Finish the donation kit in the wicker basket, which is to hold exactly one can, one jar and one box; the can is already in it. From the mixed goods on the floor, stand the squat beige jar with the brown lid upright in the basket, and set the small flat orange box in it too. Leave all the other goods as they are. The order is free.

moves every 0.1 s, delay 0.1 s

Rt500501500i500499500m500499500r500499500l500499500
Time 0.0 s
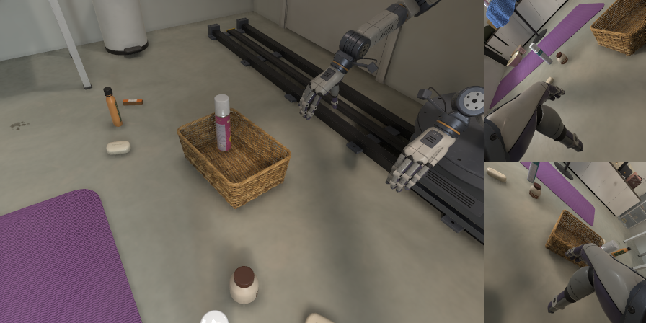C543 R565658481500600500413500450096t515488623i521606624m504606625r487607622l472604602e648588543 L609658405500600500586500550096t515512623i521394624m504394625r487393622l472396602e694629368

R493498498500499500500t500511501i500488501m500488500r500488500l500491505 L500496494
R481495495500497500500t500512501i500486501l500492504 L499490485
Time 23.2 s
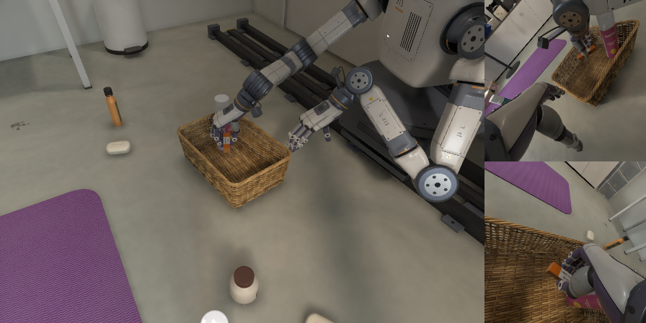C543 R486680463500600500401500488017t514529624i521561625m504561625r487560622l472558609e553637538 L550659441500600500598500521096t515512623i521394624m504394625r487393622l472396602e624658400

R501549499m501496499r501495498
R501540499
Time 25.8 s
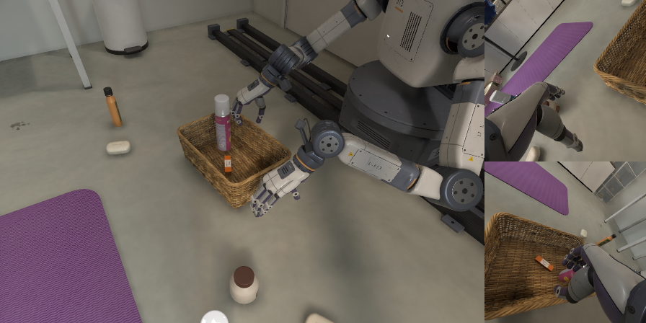C543 R507660474500600500401500484044t515517624i521576625m504576625r487577622l472579609e556640553 L521670390500600500596499529096t515512623i521394624m504394625r487393622l472396602e622647383

R514479547501498499500 L474511455500498500500
R510486551501497499500 L474511454499497501500
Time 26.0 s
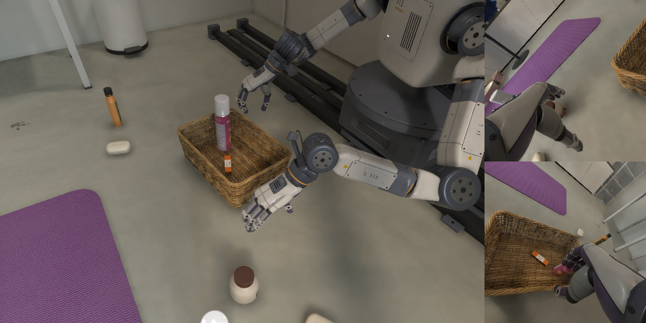C543 R511653482500600499402500483044t515517624i521576625m504576625r487577622l472579609e557639560 L516673380501600501595499530096t515512623i521394624m504394625r487393622l472396602e619645382

R506492554500497499500 L475510455499497501500
R504495553500498500500 L476510458
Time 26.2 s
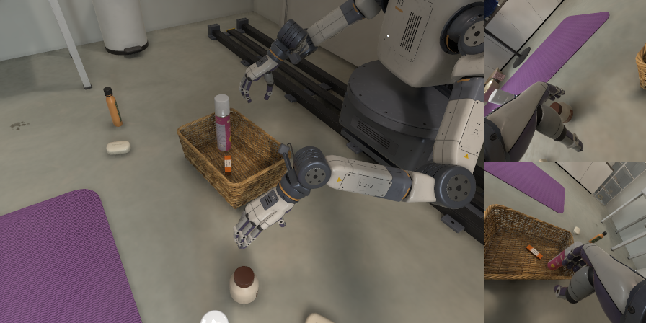C543 R513650492500600500402500481044t515517624i521576625m504576625r487577622l472579609e559638570 L510675370501600501595499532096t515512623i521394624m504394625r487393622l472396602e614642381

R503496544500498500500e517487544 L479508466
R502497531 L485506475499499500500
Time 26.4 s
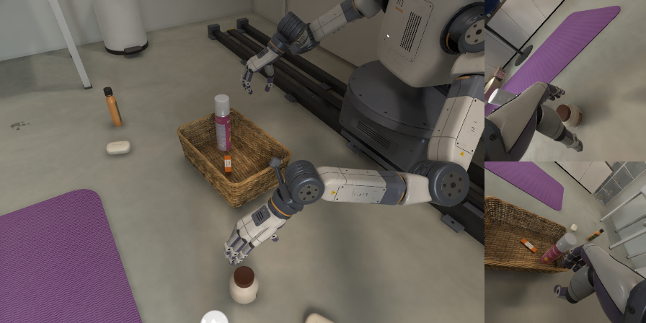C543 R514649504500600500402500479044t515517624i521576625m504576625r487577622l472579609e564636580 L505677361500600501594499533096t515512623i521394624m504394625r487393622l472396602e609639380

R501499517 L491504487
R500500506 L497502496
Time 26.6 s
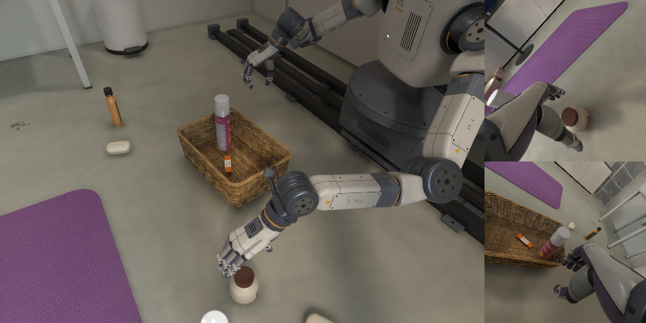C543 R514648511500600500402500478044t515517624i521576625m504576625r487577622l472579609e566634588 L502678356501600501594499534096t515512623i521394624m504394625r487393622l472396602e605637380

hold
hold
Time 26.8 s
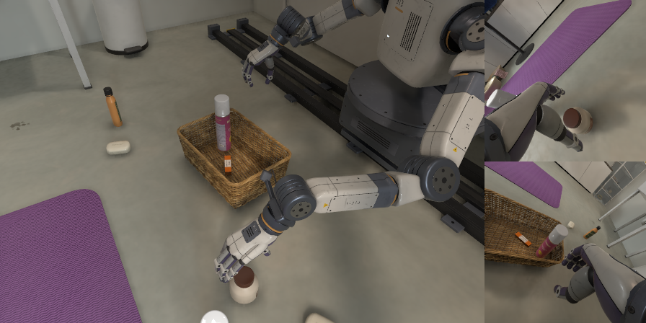C543 R514648512500600500402500478044t515517624i521576625m504576625r487577622l472579609e567633589 L501679354501600500594499534096t515512623i521394624m504394625r487393622l472396602e604636381

hold
L499512500
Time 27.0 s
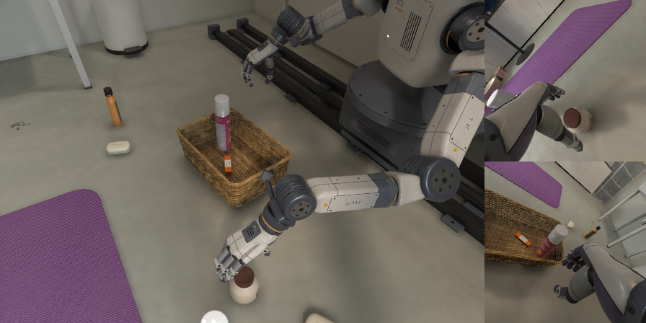C543 R514648512500600500402500478044t515517624i521576625m504576625r487577622l472579609e567633589 L501679354501600500594500534096t515512623i521394624m504394625r487393622l472396602e604636381

L499524499
L500533499
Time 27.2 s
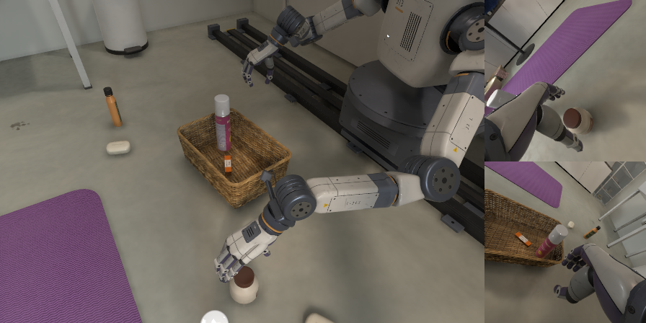C543 R514648512500600500402500478044t515517624i521576625m504576625r487577622l472579609e567633589 L501680354500600500594500534096t515512623i521394624m504394625r487393622l472396602e604637381

L501533499
L501533500
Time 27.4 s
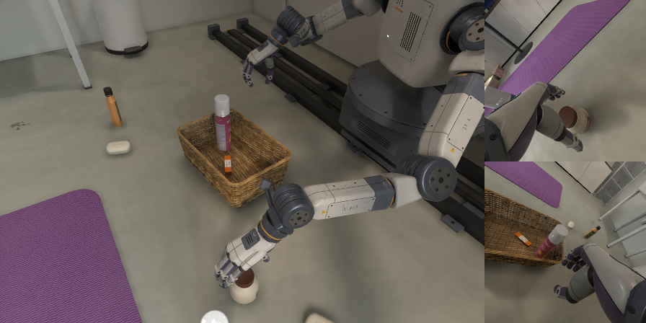C543 R514648512500600500402500478044t515517624i521576625m504576625r487577622l472579609e567633589 L501687354501600500594500534096t515512623i521394624m504394625r487393622l472396602e603638382

L500530500
L500522500
